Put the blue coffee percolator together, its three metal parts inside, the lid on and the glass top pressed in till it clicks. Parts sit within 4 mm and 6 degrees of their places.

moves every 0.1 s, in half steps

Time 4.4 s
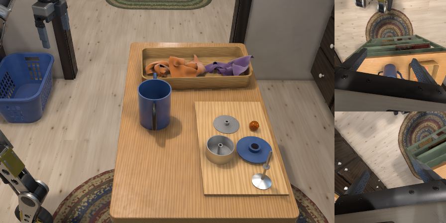C542 R382667353500600500529500596110e311617343 L409650502500600500529500596110e372610562

hold
B504500496
B513500485
B525499471
R503502496 B537499457
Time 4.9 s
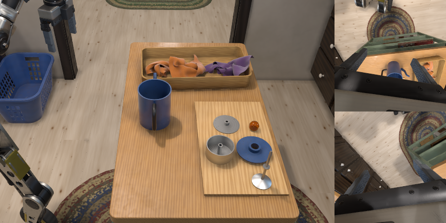C542 R382667347500600500535500594110e310617341 L418650494500600500535500594110e381610558

L505502494 B548498446
R500502498 B556497437
B561496430
B563496427
B562496428
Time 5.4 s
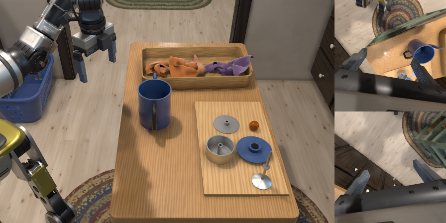C542 R380668321500600500557500582110e309618334 L453651454500600500557500582110e430610527

B559496432
B554496438
B546497447
B535498458
R499498503 B524499472
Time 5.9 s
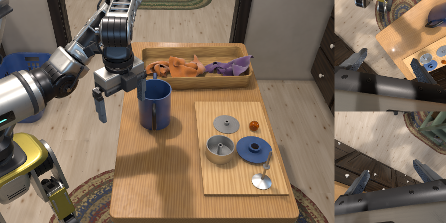C542 R373668300500600500573500569110e306618328 L472651416500600500573500569110e467610489

L498498505 B511500487
R501498502
hold
hold
hold
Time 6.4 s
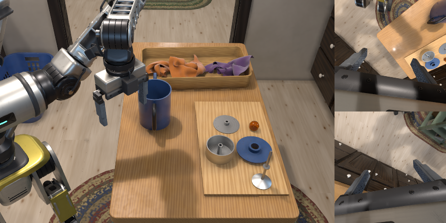C542 R373667300500600500573500568110e306617328 L472650415500600500574500568110e470610485

L500500500
R501500502
hold
hold
hold
E512500
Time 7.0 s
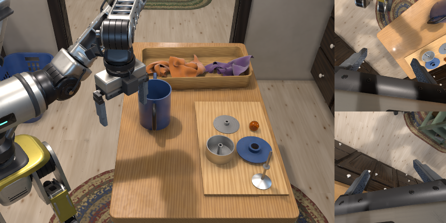C542 R373667300500600500574500568110e306617328 L472650415500600500574500568110e470610485

E538501
E572502
E602503
E617504
E615504
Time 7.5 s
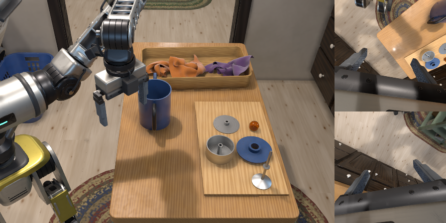C542 R373667300500600500574500568110e306617328 L472650415500600500574500568110e470610485

E595503
E561502
hold
hold
hold
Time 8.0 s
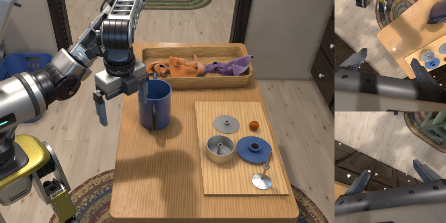C542 R373667300500600500574500568110e306617328 L472650415500600500574500568110e470610485

hold
hold
hold
L521508501499494497493
L543516505498488493478
L566524507497482490500
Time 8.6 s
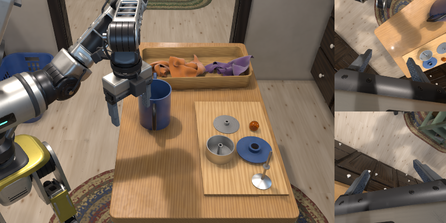C542 R373667300500600500574500568110e306617328 L478653415503600499569498572088e471611486

L581530506496476488484
L593534508495472485500
L599536508495472485483
L599538508495472485500
L598538510495472483484
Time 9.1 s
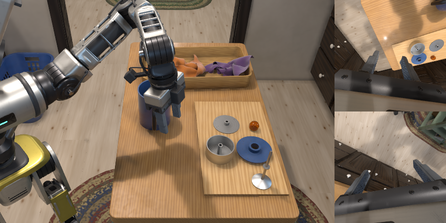C542 R373667300500600500574500568110e306617328 L504662417516599497548495587042e475617488

L600536511495472483500
L601536509495470483493
L601536509495470483500
L598534510495472483500
L598534510495472483500
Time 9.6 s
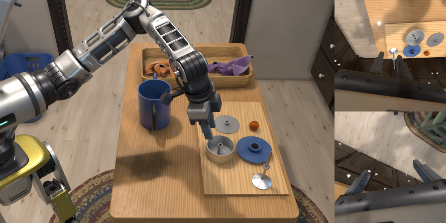C542 R373667300500600500574500568110e306617328 L531672420531595500522493597032e479620484

L600536511495472483500
L601536509495472483500
L600534511495472483500
L598534510495472483500
L598534510495472483500
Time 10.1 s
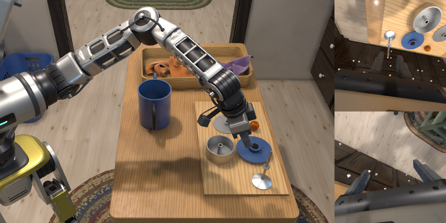C542 R373667300500600500574500568110e306617328 L558682423543590506495496600032e485623473

L593532508495474485500
L583528507494478487500
L564522506497486490500
L544516503498492495500
L522506499
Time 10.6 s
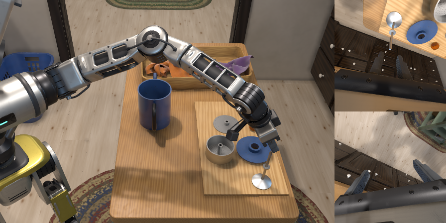C542 R373667300500600500574500568110e306617328 L576689425548587510480500598032e490629461

L507502498499500497500
hold
hold
L500520500
L501540498
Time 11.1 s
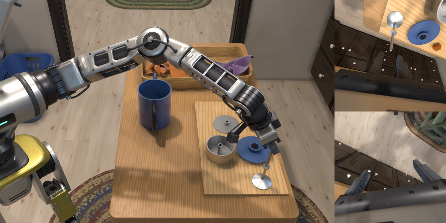C542 R373667300500600500574500568110e306617328 L576692425549587510480500598032e491630460

L503552499
L501552498
L500542500
L500530500
L500516500
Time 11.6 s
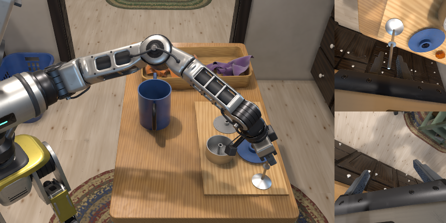C542 R373667300500600500574500568110e306617328 L576703425549587510480500598032e492634459

hold
hold
L500498500500500500468
hold
hold
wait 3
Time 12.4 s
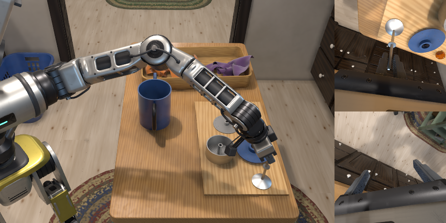C542 R373667300500600500574500568110e306617328 L576703425549586510480500598007e492635459

hold
hold
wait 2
L495480502e498494512
L488460509500498500500e494484523
L472442524500494500500
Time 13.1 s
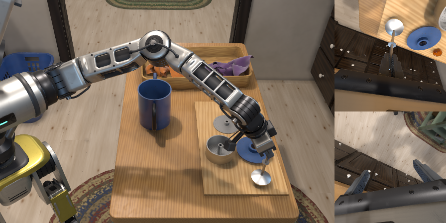C542 R373667300500600500574500568110e306617328 L574697426549586510479500598007e492633461

L455436537500490500500
L442436549500482500500
L435440557501472503500
L429444561501468503500
L426448563502468501500
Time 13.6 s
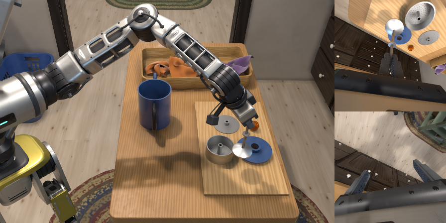C542 R373668300500600500574500568110e306617327 L557680440546586520459501591007e483623478

L426452565502466501500
L423456566501466503500e466496560
L423460566501466503500
L420462567502466501500
L420464567502466501500
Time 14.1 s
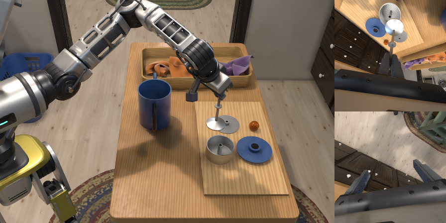C542 R373667300500600500574500568110e306617327 L536669458538586533433500574007e473621495

L419466566502466501500
L418470568501466503500e438474541
L415474569501466503500e419452530
L413476569500466500500e412452526
L413480569500466500500e415470529
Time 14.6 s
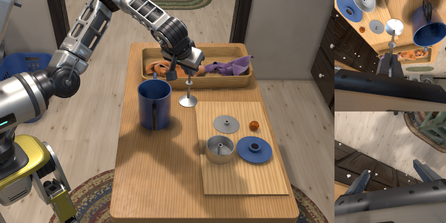C542 R373668300500600500574500568110e306617328 L514661476526586543414501551007e455614506

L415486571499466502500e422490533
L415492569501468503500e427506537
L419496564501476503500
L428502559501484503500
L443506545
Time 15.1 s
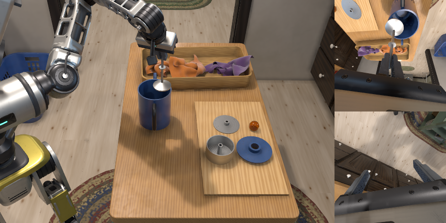C542 R373667300500600500574500568110e306617328 L493660493516586548405500531007e434615516

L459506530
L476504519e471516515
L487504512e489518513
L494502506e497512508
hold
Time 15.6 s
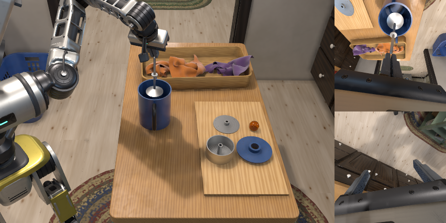C542 R373667300500600500574500568110e306617328 L488661497515586548405499531000e427619519

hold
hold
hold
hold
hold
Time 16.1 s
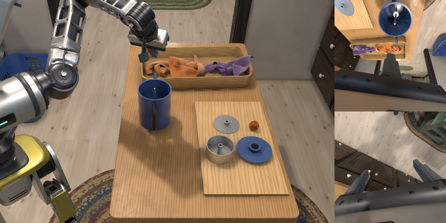C542 R373667300500600500574500568110e306617328 L488661497515586548405499531000e427619519

L515514488498504499514
L530528477496508501500
L546542466494512504500
L558554457494516504510
L565560451492518504500
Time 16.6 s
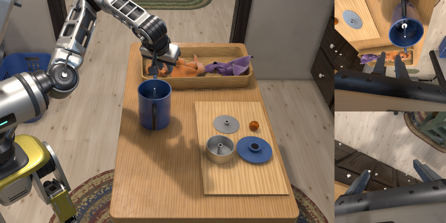C542 R373667300500600500574500568110e306617328 L499672489518589543409498541024e438621518

L568562448492518505511
L568564448492518505500
L568564448490518503504
L568562448490520503500
L568562446492520504500
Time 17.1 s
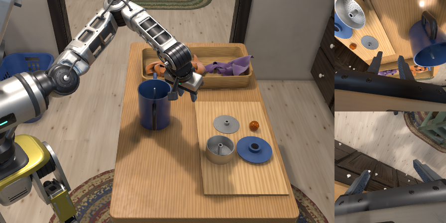C542 R373667300500600500574500568110e306617328 L518689475519593532417498556039e460630514

L568564446492520504500
L570564447490520503500
L570562449490518503500
L568560448492518504500
L564558451492518504500
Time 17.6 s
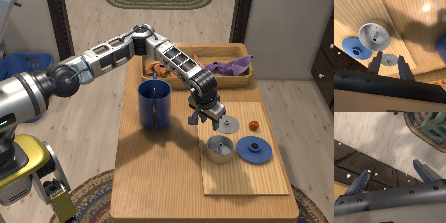C542 R373667300500600500574500568110e306617328 L536707460519596521428499570039e477652505

L559552455493516502500
L545538465496512501500
L530526477
L517512489
hold
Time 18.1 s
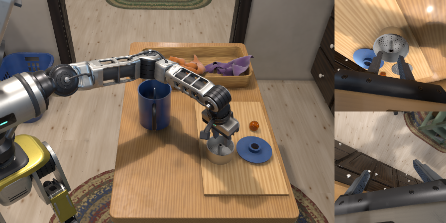C542 R373667300500600500574500568110e306617328 L545715453520597517433500574039e484670495

hold
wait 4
L502500501
hold
hold
hold
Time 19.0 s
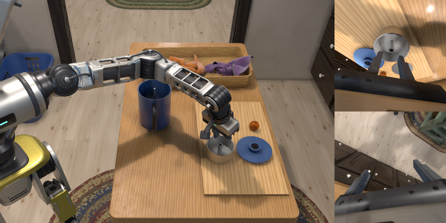C542 R373667300500600500574500568110e306617328 L545715454520596517433500574039e484670495

L498514499499502502500
L496528499
L496536499
L498532499
L498528499
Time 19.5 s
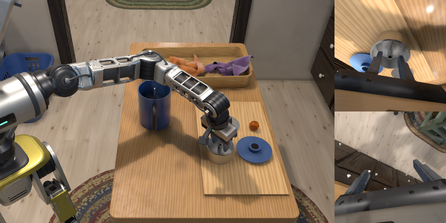C542 R373667300500600500574500568110e306617328 L544721453519597517434500575039e483671495

L498520499
L498512499
L500504500
hold
L500498500500500500470
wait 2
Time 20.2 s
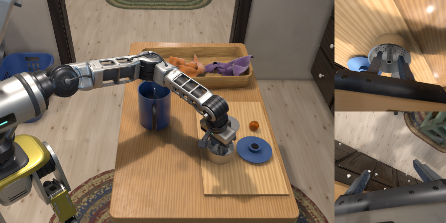C542 R373667300500600500574500568110e306617328 L544724453519597517434500575039e483671496

hold
hold
hold
hold
hold
L497480501500500500494
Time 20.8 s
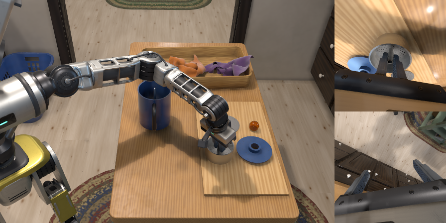C542 R373667300500600500574500568110e306617328 L544724453519597517434500575014e483671496

L494456504
L484430514
L473416522
L462410529
L453414536
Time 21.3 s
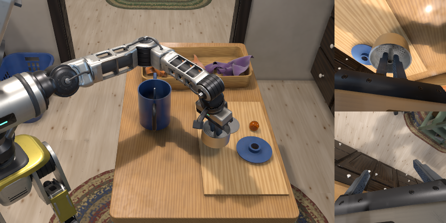C542 R373667300500600500574500568110e306617328 L539705458520597517434500575014e480658502

L445418542e448394545
L439424546
L432434552
L426444556
L421456559
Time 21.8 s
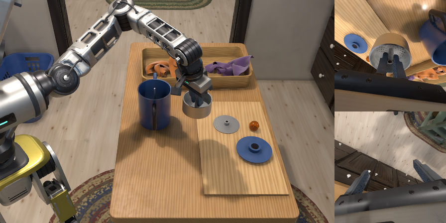C542 R373668300500600500574500568110e306617328 L521686471520597517434500575014e461632514

L418468562
L417480564
L417490564e395496532
L418500562e402532537
L424510558e414562537
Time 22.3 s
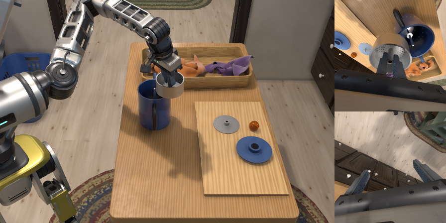C542 R373667300500600500574500568110e306617327 L499681488520597517434501575014e432629524

L441514547e435564527
L458512534e456554516
L474508520
L485506512
hold
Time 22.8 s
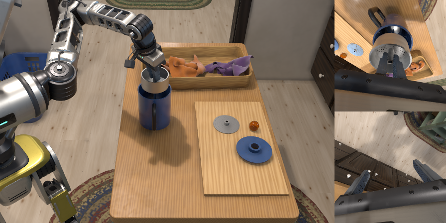C542 R373667300500600500574500568110e306617328 L488684496519597517434500575014e419640528

hold
hold
hold
L499510502e501512503
L499522504e501522504
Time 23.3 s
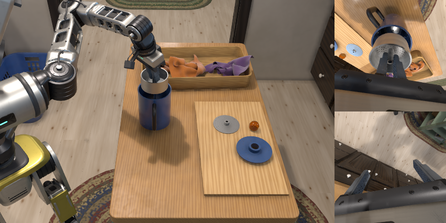C542 R373667300500600500574500568110e306617328 L488686496519597517434500575014e419641528

L499526504e501526504
L499528502e503524503
L500536500e501518503
L500548500e497512501
L500558500e497512501
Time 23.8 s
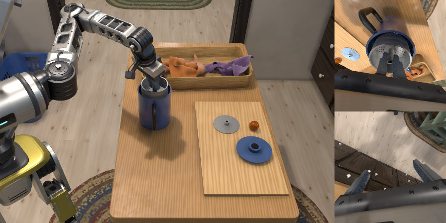C542 R373668300500600500574500568110e306617328 L488696497519597517434500575014e419647529

L500560500
L500548500500500500500
L498530499
L498514499
hold
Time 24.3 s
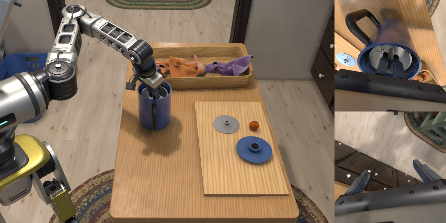C542 R373667300500600500574500568110e306617327 L488706497519597517434500575014e419648530

hold
L500500500500500500514
L500500500500500500513
hold
hold
L500496500
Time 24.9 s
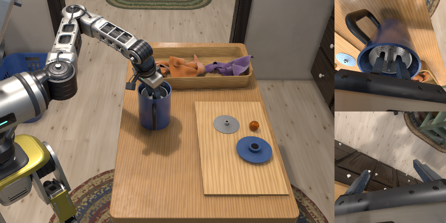C542 R373667300500600500574500568110e306617327 L488706497519597517434500575027e419648530

L500476500
L500456500
L502440501e503494499
L509432499500500500505e511492500
L531442496e537488498
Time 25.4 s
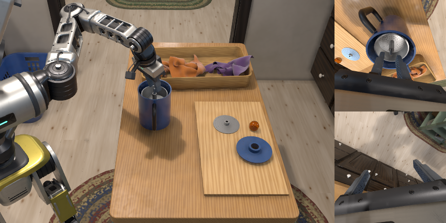C542 R373668300500600500574500568110e306617328 L489693497519597517434500575032e420646529

L557460495e566486494
L584480492e586490491
L600494489500500500506e597494484
L606506489e599504478
L608518490501500498505
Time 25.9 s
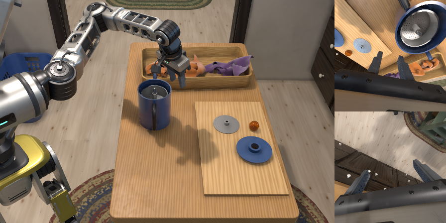C542 R373667300500600500574500568110e306617328 L511688494519597517434500575038e442645526

L606528489
L603534491
L601542492
L596550492
L590560492
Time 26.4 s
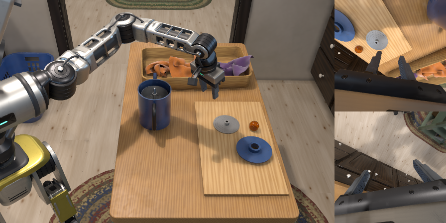C542 R373667300500600500574500568110e306617327 L538698492518597517433500575043e465649516

L582570491
L566578494
L550578497
L528564499
L513548500
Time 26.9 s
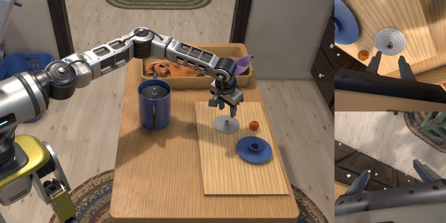C542 R373667300500600500574500568110e306617327 L554717490519597517433500575043e477656506

L504526501
hold
hold
hold
L501520498
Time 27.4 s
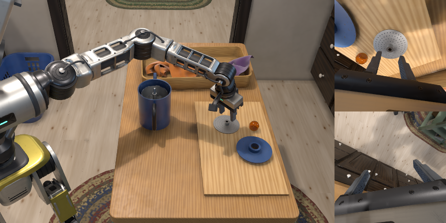C542 R373667300500600500574500568110e306617327 L555721490520597517434500575043e477656505

L501538498
L501540498
L500528500
L501516498
hold
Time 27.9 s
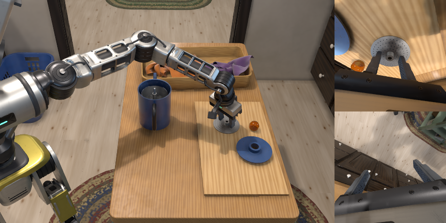C542 R373667300500600500574500568110e306617327 L555729490519597517434500575043e478658504

hold
L499500502502500501469
hold
hold
L500500500
hold
L500500500500500500492
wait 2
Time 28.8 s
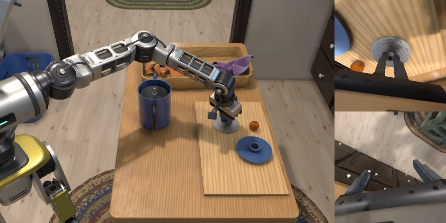C542 R373667300500600500574500568110e306617327 L555729490519597518434499575019e478658504

L498478499
L496454501
L485432501
L473418503
L460412505
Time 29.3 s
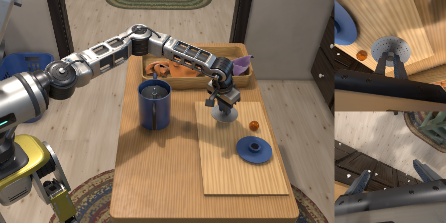C542 R373667300500600500574500568110e306617327 L550713490520596518434500575019e475654508

L447412504e459480536
L437418505
L427426508
L418436509
L413446507
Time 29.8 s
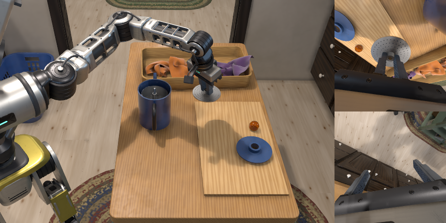C542 R373667300500600500574500568110e306617327 L531692492520596518434500575019e461648518

L406460508
L401470509e419488535
L397482509497498501500e414496531
L397494509e409500527
L401506509e410500521
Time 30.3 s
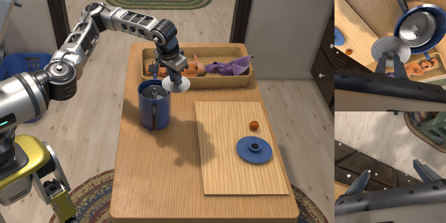C542 R373667300500600500574500568110e306617328 L504687495520596518433500574019e438645527

L408514507e416508514
L428516506e431510509
L447514504
L467510503
L483506500
